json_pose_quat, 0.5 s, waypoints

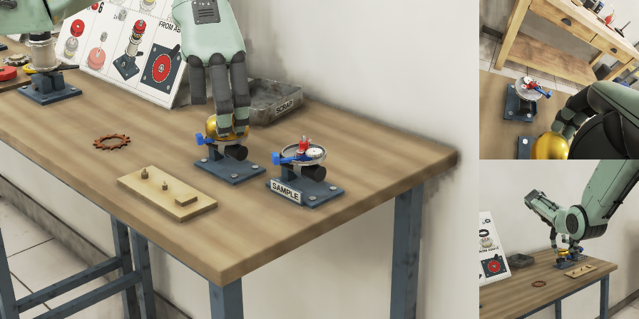R 558 -337 83, 0 -1 -100, -69 -73 0, 48, tips 19 22 148, 31 89 149, 8 90 150, -13 50 72. Camera -194 -957 484, 70 56 -43, 61 -79 -5
{"arm": {"position": [0.558, -0.337, 0.083], "rotation": [0.002, 0.929, -0.371, 0.002], "gripper": 0.048, "thumb": [0.019, 0.022, 0.148], "index": [0.031, 0.089, 0.149], "middle": [0.008, 0.090, 0.150], "ring": [-0.013, 0.050, 0.072]}}

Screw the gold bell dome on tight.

{"arm": {"position": [0.557, -0.336, 0.082], "rotation": [0.002, 0.928, -0.372, 0.000], "gripper": 0.053, "thumb": [0.019, 0.020, 0.148], "index": [0.031, 0.092, 0.149], "middle": [0.008, 0.094, 0.150], "ring": [-0.013, 0.050, 0.071]}}
